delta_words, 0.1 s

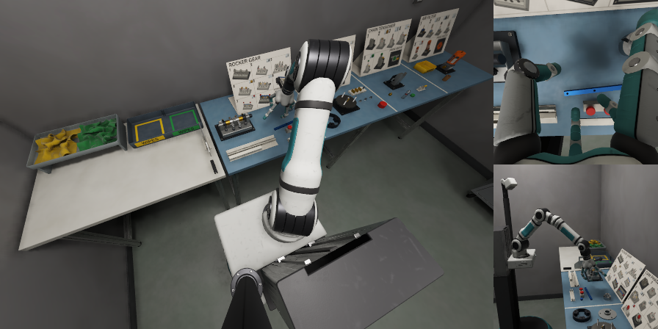R 188 669 756, -9 97 22, 83 20 -53, 82, tips 0 -50 146, 111 -36 131, 28 39 146, -29 39 146, -108 -35 133. Base. Camera 783, 0 87 50, 100 0 0

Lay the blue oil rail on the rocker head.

R right 11 down 1 away 1 tipnear 4 cw 5 tipright 1 open 3t500499500i502499498m501502500r499501500l498499498 B500500500
